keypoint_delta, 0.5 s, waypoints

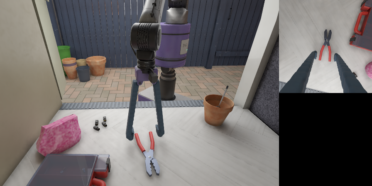R 24 488 530, 0 100 0, -99 0 -16, 109. Camera 1043, 0 47 88, 100 0 0

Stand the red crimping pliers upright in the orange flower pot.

R499533500500501499500500499
